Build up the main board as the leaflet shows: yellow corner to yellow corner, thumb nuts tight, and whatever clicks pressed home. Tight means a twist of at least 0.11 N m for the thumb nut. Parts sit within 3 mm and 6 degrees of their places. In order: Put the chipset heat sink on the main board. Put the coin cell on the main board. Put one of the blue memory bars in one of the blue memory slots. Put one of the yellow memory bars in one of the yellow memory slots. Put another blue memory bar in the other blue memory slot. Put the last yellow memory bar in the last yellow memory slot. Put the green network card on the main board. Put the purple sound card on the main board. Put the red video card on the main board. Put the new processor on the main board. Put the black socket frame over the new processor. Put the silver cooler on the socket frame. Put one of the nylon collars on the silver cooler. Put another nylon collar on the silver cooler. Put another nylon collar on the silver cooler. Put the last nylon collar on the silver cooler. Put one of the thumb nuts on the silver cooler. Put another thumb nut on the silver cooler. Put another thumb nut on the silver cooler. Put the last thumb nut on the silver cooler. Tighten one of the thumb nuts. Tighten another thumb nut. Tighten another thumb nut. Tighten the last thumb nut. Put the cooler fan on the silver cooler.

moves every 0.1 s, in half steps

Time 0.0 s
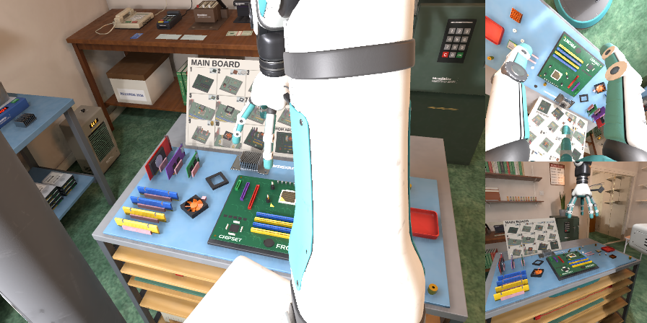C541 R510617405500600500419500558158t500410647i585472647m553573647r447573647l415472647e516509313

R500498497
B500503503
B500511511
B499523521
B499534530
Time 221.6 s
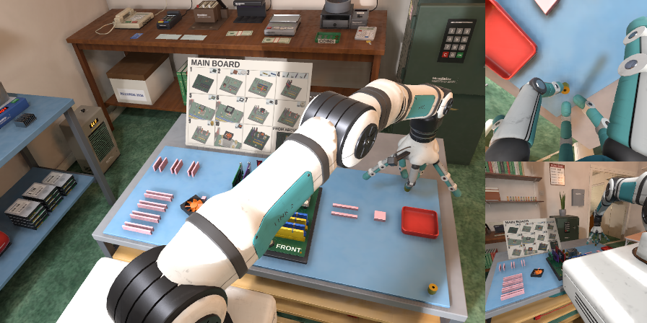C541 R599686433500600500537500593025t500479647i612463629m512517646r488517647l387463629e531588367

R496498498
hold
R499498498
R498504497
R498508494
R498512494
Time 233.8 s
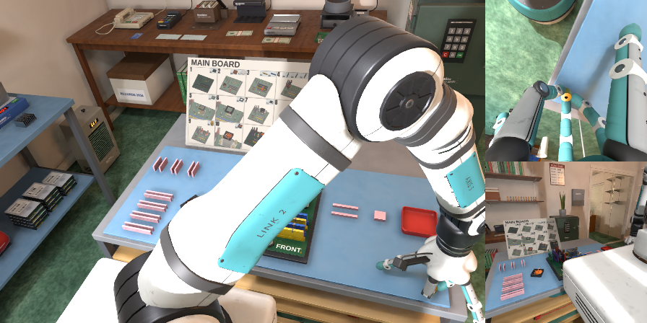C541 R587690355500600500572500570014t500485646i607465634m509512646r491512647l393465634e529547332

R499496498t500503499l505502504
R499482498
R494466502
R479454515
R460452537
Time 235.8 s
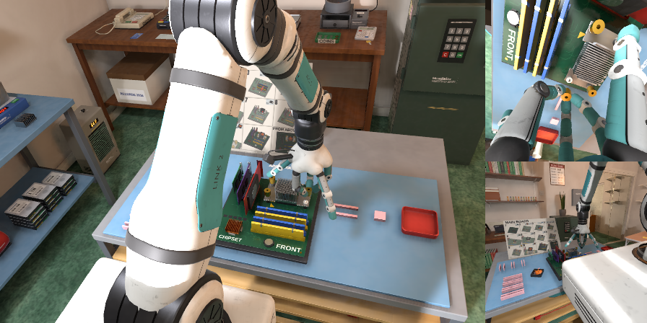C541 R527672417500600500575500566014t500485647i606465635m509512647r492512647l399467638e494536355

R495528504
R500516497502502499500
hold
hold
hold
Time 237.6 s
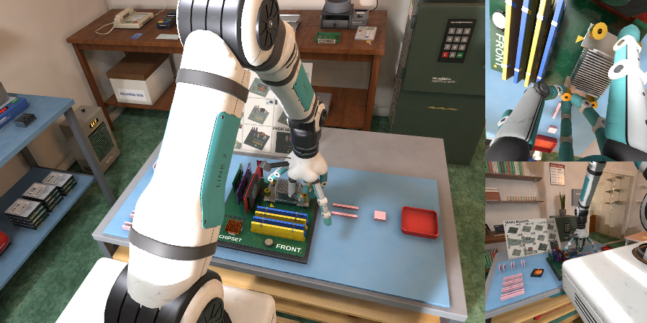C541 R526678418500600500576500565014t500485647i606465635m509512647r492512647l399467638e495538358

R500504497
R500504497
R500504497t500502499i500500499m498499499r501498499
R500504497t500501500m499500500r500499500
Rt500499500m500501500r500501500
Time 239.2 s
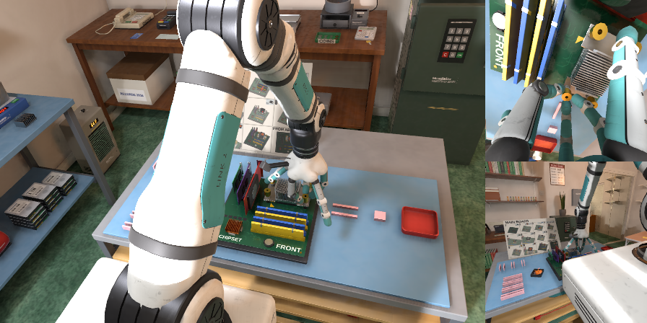C541 R526677417500600500576500565019t500483647i605466636m511514647r490514647l398467638e494538358

R500464497
R502468499i504499497l496499497
R502480499i505498496l493497494
Rl492497493
Ri504498496l493497494
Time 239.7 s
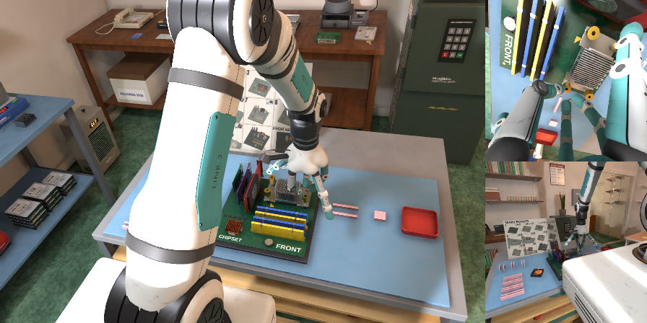C541 R526672418500600500576500565019t500483647i608465633m511514647r490514647l391465632e493536354

hold
Rt500499500r499500500
Rt500489503i500501500m506508503r494508503l503501502
Rt500466507i491503506m520527507r480527507l512504509
Rt500450505i483506511m533546504r467546504l521507514
Rt500446499i481506511m535548498r464550497l522507514
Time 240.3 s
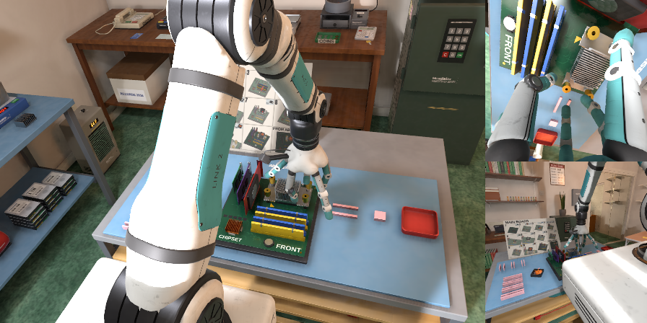C541 R526672418500600500576500565075t500453654i599468641m527536654r474536654l398467637e493536354

Rt500458493i487504506m526536493r473537493l517506509
Rt500475493i495502501
Ri501500498
hold
Ri502499498
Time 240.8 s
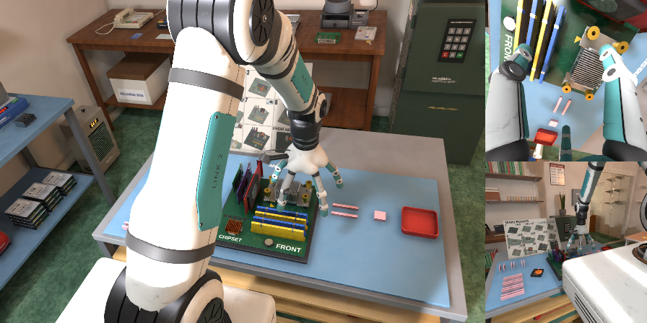C541 R526672418500600500576500565158t500410647i585473648m552572647r447573647l415473646e493536354

R500498497501498502500t500505500i499500499m499499500r501499500l502501500
R500498497501488502500t500511500i495501500m497496500r503496500l506502500
R500498497500478500500t500513500i492503500m495493500r505493500l508503500
R499498498500464500500t500510500i491503500m494492500r506492500l510503500
R500496500500452500500t500507500i490503500m494492500r506491500l510503500
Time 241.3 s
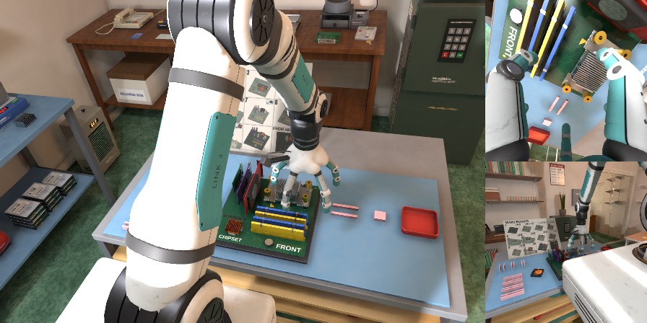C541 R525671417500600500564500577143t500423647i577475647m547565647r452566647l423475647e493536354

R502496499500442500500t500505500i490503500m494492500r506491500l510503500
R500498497500436500500t500504500i490503500m494491500r506492500l511503500
R500498497500434500500t500504500i490503500m494491500r506492500l511503500
R502496499502432499500t500505500i490503500m494491500r507492500l511504500
R502496499502432499500t500506500i490503500m493491500r506491500l511504500
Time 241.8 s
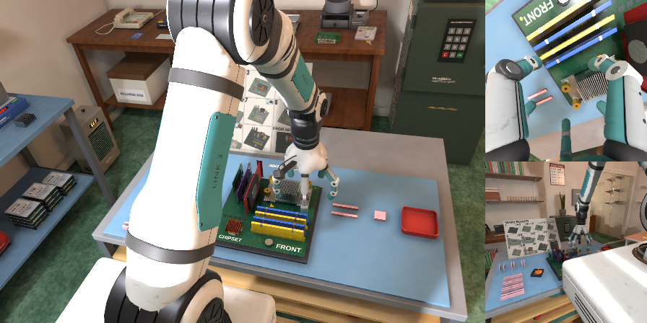C541 R526671418500600500509500600118t500431647i563479647m539553647r461554647l439480647e493535354

R500498497500434500500t500507500i490504500m493491500r506491500l511504500
R500498497500434500500t500508500i490504500m493491500r506491500l511504500
R502496499500432500500t500509500i489504500m493491500r507491500l511504500
R502498499500432500500t500509500i489504500m493491500r507491500l512503500
R500498497500432500500t500508500i489504500m493490500r507490500l512503500
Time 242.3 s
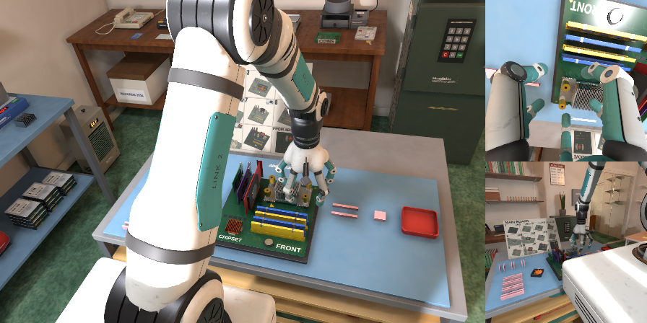C541 R526671418500600500447500585088t500443647i548485647m529540647r470541647l455486647e493535354

R500498497500434500500t500509500i489504500m493490500r507490500l512503500
R500498497500434500500t500510500i488503500m493490500r507490500l511504500
R500500497500432500500t500511500i488503500m493490500r507490500l511504500
R500500497500432500500t500511500i488504500m493490500r507490500l511504500
R500500497502432499500t500511500i488504500m493490500r507490500l512504500
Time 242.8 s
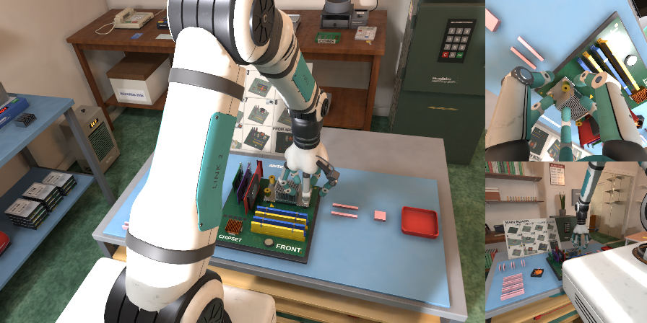C541 R526671418500600500407500536055t500458647i531490647m519526647r480527647l471491647e493536354

R500500497502432499500t500512500i488504499m493490499r508490499l512504500
R499498498500434500500t500512500i488504499m493490499r508490499l512504500
R500498500500434500500t500512499i493502499m496495499l506502499
R500500497500432500500t500511500i494502500m497496500l505502499
R500500497500434500500t500511500i495501500m497497500r503496500
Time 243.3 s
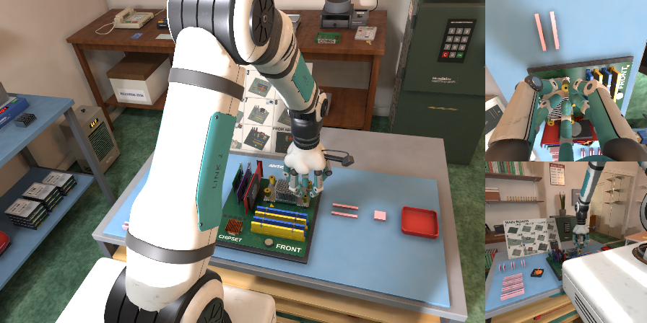C541 R526671418500600500404500473024t500476646i518494647m511515647r490515647l485495647e493536354

R499500498500438500500t500505500i498501499m499499499r501498499
R499500498500442500500t500506497i489504495m493490495r507490495l511503495
R500500497500450500500t500501500i499501500m499499500r501499500l501500500
R502500499500460500500t500503500i501500500m501501500
R502504499502472499500t500507496i491503494m495493494r505492494l509504494
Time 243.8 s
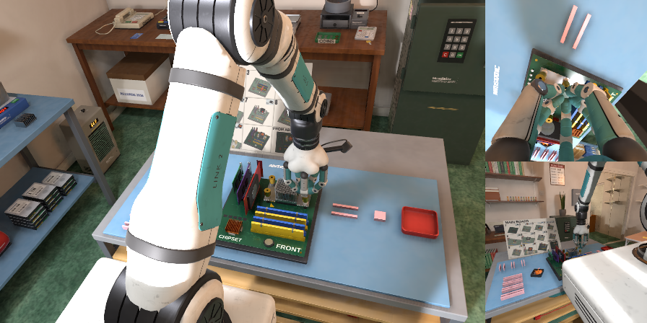C541 R526672418500600500429500430013t500483646i512496646m508511646r492511646l489496646e493536355

R500506497503484500500t500500501i501500501m501501501r499501501l498500501
R500502497501494502500t500499500i501500501m501501501r500499500l499500500
Rt500506498i492503496m495493496r506492495l508503495
Rt500500501i502500501m501501501r499501501l497500501
Rt500501500i498501499m499498499r501498499l501501499
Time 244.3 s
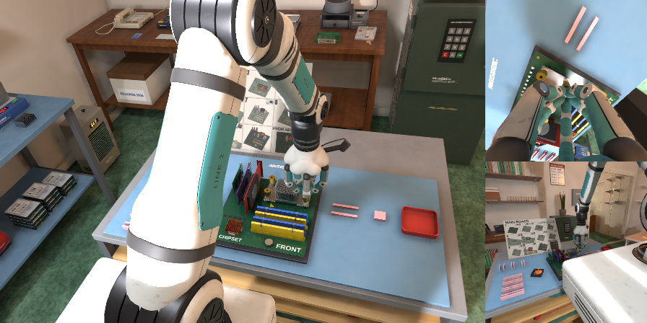C541 R526673418500600500434500425009t500486646i510496645m507510645r493509645l490496645e493536355

Rt500498501i503499502m501502502r499502502l497500502
R500500497t500503501i498501502m498498501r502497501l502501502
R500502497499500498500t500504501i498501501
R500504497i496502500m497496500r503495500l504502500
R500506497t500506499i493502501m496495499r505493501l507503501
R500510497t500507499i493502502m496494500l508503501
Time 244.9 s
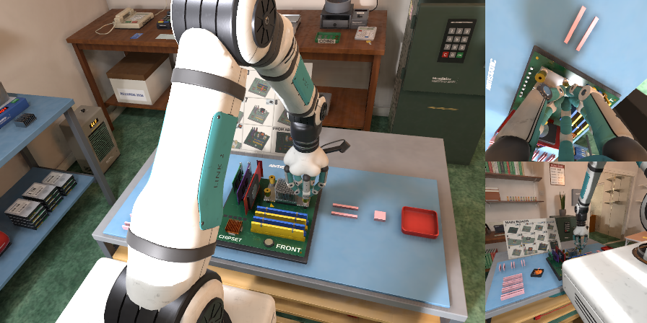C541 R526674418500600500434500425008t500488648i510497648m507510648r494509649l490496648e494537356

R499514496500506500500t500507499i493502501m495493501
R499510496500542500500t500506497i491503497m494491499r505492496l509503497
R499510496500582500500t500514492i479507489m488484487r513481489l520507489
R500510497500600500500t500522486i469510480m481474477r519471480l531510480
R502510496500604500500t500518489i473509484m484478481r517475483l527508484
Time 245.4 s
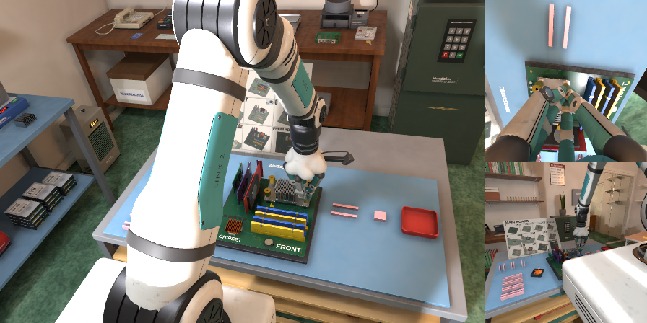C541 R526675418501600500406501466004t500490648i506498650m506508651r496508651l493498651e494537356

R501510494500604500500t500518489i474509484m483478482r517475483l527509484
R501510494500604500500t500519488i472509482m482477481r517474482l528509482
R501508494500604500500t500520487i471510481m481476479r517473480l529509481
R501508494498604501500t500521487i470510480m480475478r517472480l530510480
R499508496500604503500t500522486i469510479m479474477r518471478l530510479
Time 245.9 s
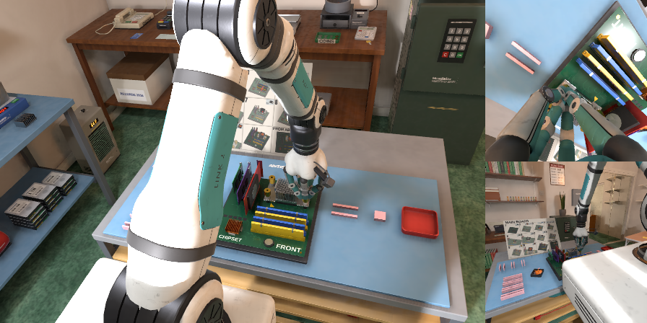C541 R526675418500600500419500558003t500490648i506498650m508508650r498508651l495498650e494538357

R499508496500604500500i468511478m479473476r519470477l532510478
R501508494500602500500t500523485i467511476m478473475r520469475l533511476
R499508496500602500500t500524484i465511475m477472473r520468474l534511475
R499508496498604501500t500524483i464512473m477471472r521467472l535511474
R499508496498604501500t500525483i463512472m476470471r521466471l536511473
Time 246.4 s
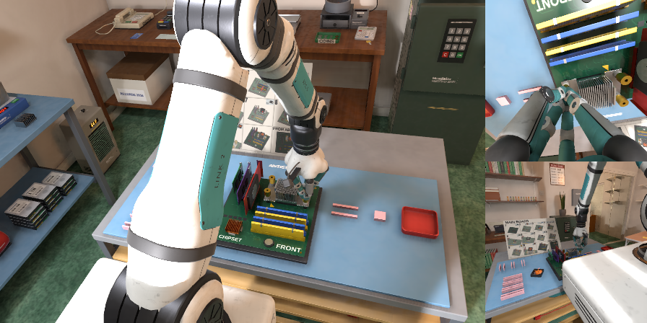C541 R526675418500600500502500600003t500490648i506498650m508507650r498508651l495499650e494538357

R498508494500604500500t500526482i462513471m475470470r522465470l537512472
R498508494500604500500t500526481i461513469m474469468r522464468l538512470
R499508496501604502500t500527481i460513468m474468467r523463468l539512469
R499508496501604502500t500527480i460513467m474468466r523463466l539512468
R499508496498604501500
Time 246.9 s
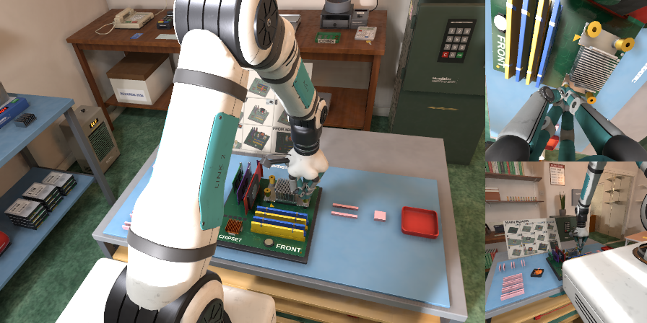C541 R526675418500600501584499555003t500490648i506498650m509507650r499508650l495499649e494537356

R499508496498604501500
R499508496500604500500
R499510496500604500500
R499510496500602500500r523463467
R499508496501602502500
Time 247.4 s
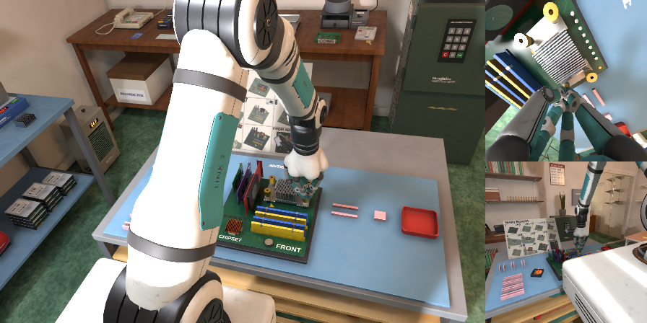C541 R526675418501600500593499462003t500490648i506498650m509507650r499507650l495499649e494538357

R499510496501604502500
R500510497498604501500
R500510497498604501500
R500510497500604500500
R502510496500604500500
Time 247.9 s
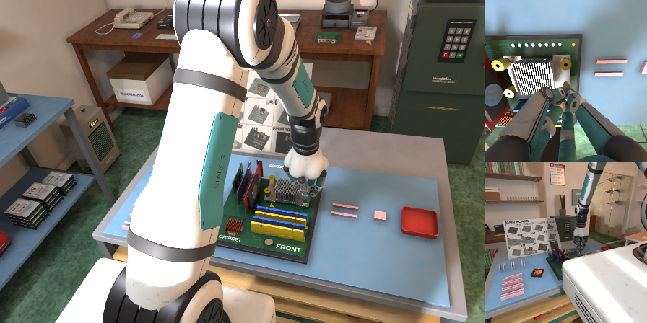C541 R526675418501600500521500402003t500490648i506498650m509507650r499508650l495499649e494538357

R502510496500594500500
R502510496500556500500
R502510496500520500500
hold
hold
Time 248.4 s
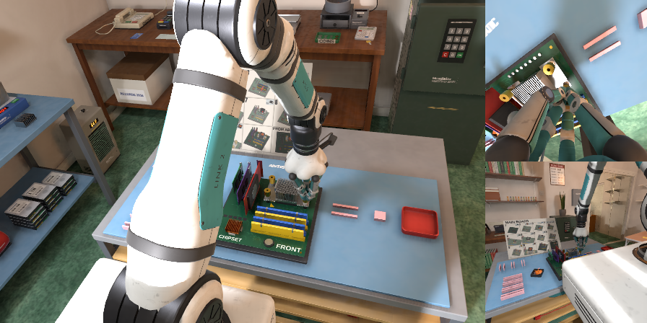C541 R526675418501600500477500403003t500491648i506498650m509507650r499508650l495499649e494538357

R502498499
R502488499500492500500
R502488499500456500500i460513468l539512469
R500492497500420500500
R500496497500402500500
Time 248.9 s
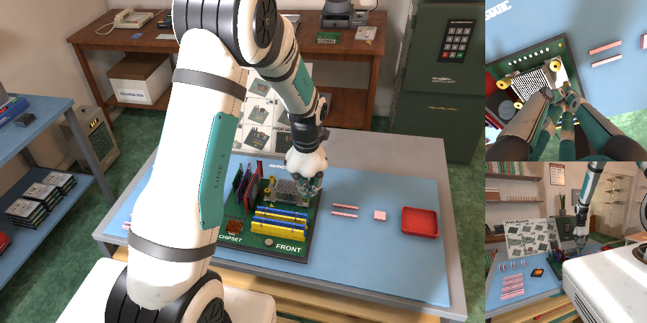C541 R526674418501600500508500400003t500491648i506498650m509507650r499508650l496499649e494537356

R500498497500398500500
R500498497500398500500
R500498497500398500500
R500498497500398500500
R500498497498398501500
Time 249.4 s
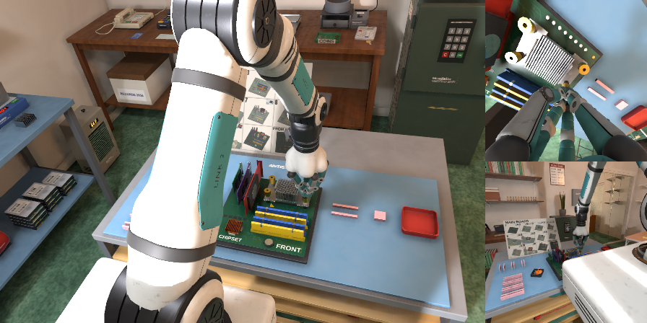C541 R526674418501600500587500450003t500491648i506498650m509507650r499508650l496499649e494537356

R500498497498398501500
R500498497500398500500
R500498497500398500500
R499498498500398500500
R499500498500396500500
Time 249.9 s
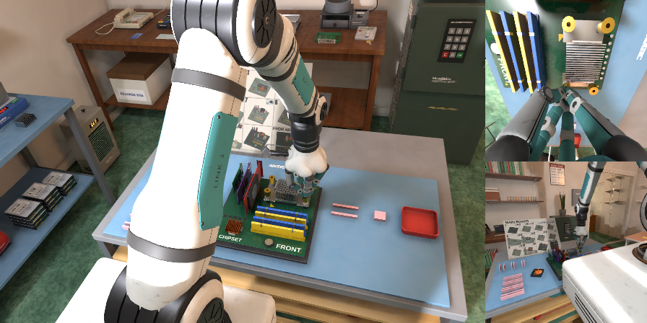C541 R526673418500600500590500543003t500491648i506498650m509507650r499508650l496499649e493537356

R500500497500396500500
R500500497500398500500
R500498497500398500500
R500498497500398500500
R502498499500398500500
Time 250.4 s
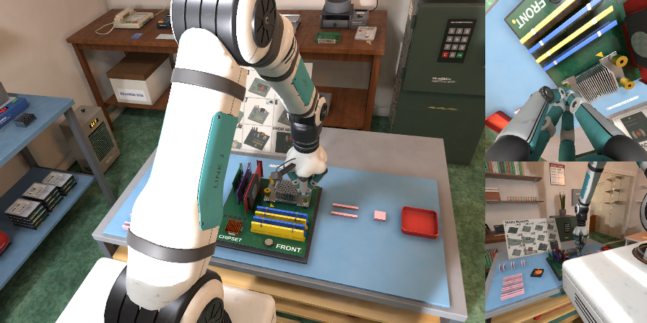C541 R526674418500600500515500599003t500491648i506498650m509507650r499508650l496499649e494537355

R502500499500398500500
R500500497500398500500
R500498497500398500500
R499496498500398500500
R499498498500398500500
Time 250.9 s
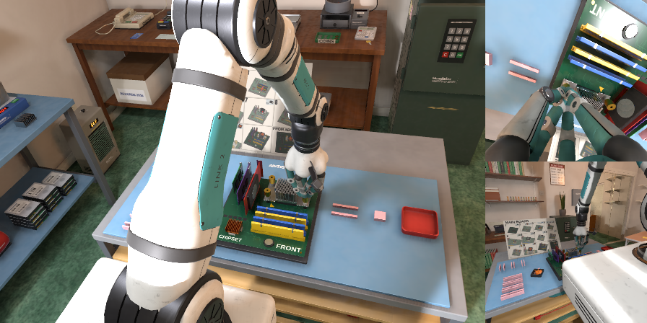C541 R526674418500600500427500568003t500491648i506498650m509507650r499508650l496499649e494537355

R499498498499398498500
R500498497499398498500
R500498497500398500500
R502498499500398500500
R502500499500398500500
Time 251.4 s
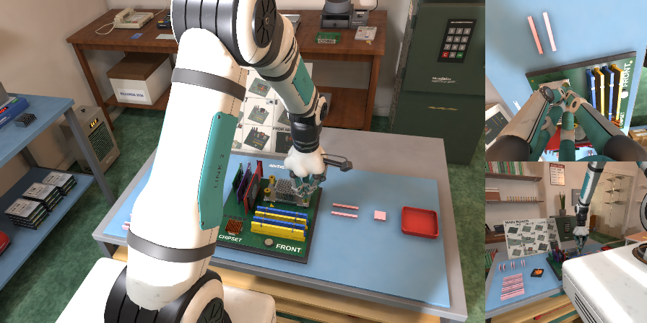C541 R526674418500600500402500478003t500491648i506498650m509507650r499508650l496499649e494537356

R500500497500398500500
R500500497500408500500
R500508497500444500500
R500518497501490502500
R500514497501544502500
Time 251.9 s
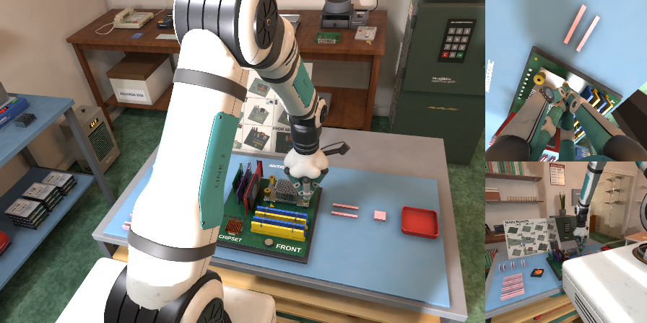C541 R526675418500600500433500426003t500491648i506498650m509507650r499508650l496500649e494538357

R500510497500586500500t500527481
R500510497500602500500
R500510497500604500500
R500510497500604500500
R499510496500606500500
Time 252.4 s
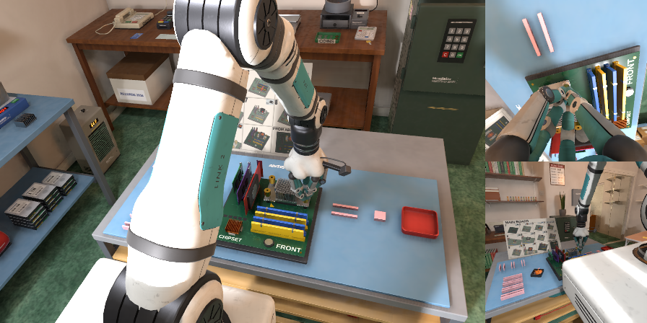C541 R526675418500600500400500505003t500491648i506498650m509507650r499508650l496500649e494538357

R499510496498606501500
R499510496498604501500
R499510496500604500500
R499510496500604500500
R501510494500604503500
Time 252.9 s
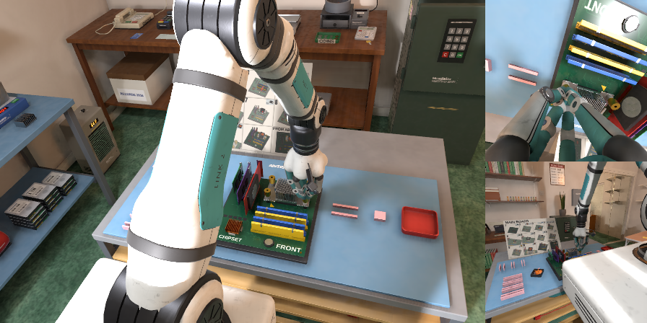C541 R526675418501600500448500585003t500491648i506498650m509507650r499508650l496500649e494538357

R501510494500606503500
R499510496500606500500
R498510494500604500500
R498510494498604501500
R498510494500606503500
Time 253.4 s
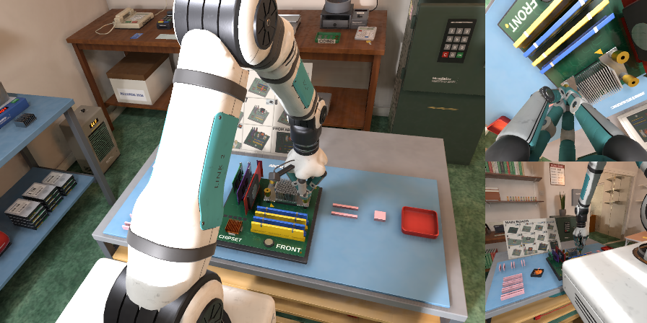C541 R526675418501600500541500591003t500491648i506498650m509507650r500508650l496500649e494538357

R498510494501604502500
R498510494500604500500
R499510496498604501500
R499512496500606503500
R499512496500606500500
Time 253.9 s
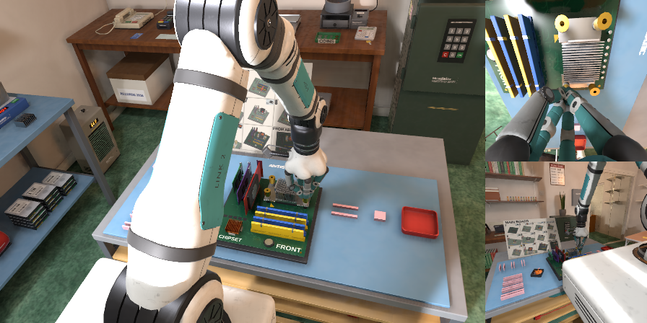C541 R526675418500600500598500518003t500491648i506498650m509507650r500508650l496500649e494538357

R499512496500604500500
R499512496500604500500r522463468
R499512496500604500500
R499512496501604502500
R499512496501606502500
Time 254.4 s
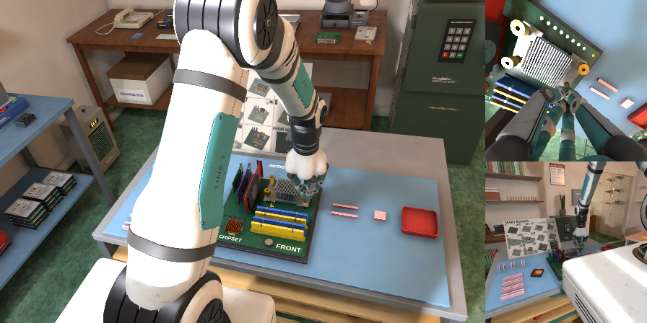C541 R526675418500600500571500429003t500491648i506498650m509507650r500508650l496500649e494538357

R499512496500606500500
R499512496500604500500
R499512496500604500500
R499512496498592501500
R499512496498554501500
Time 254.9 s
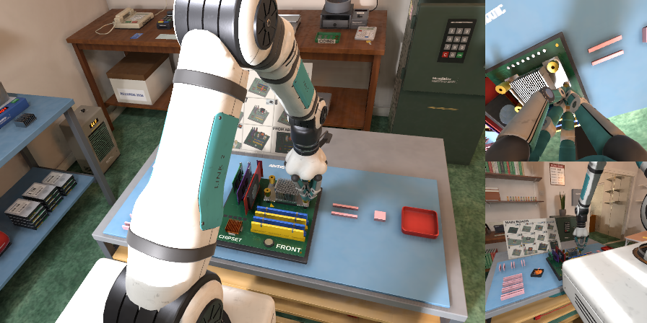C541 R526675418500600500485500401003t500491648i506498650m509507650r500508650l496500649e494538357

hold
hold
R500500497
R500488497500494500500
R500488497500458500500
